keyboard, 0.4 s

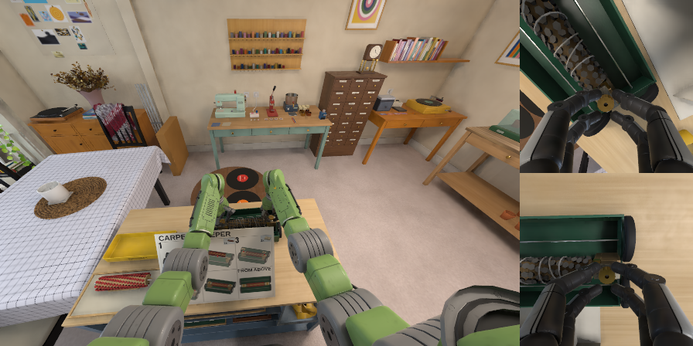R 57 731 515, 0 100 0, 99 0 11, 14, tips 19 -15 147, 18 15 146, -18 14 146, -18 -14 146. L -186 731 492, 0 100 0, -51 0 -86, 13, tips 19 15 146, 18 -14 146, -18 -15 147, -18 14 146. Base. Camera 1703, 0 65 76, 100 0 0

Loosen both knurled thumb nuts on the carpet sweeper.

R> d1 s1 e47 x1 L> e47 l1
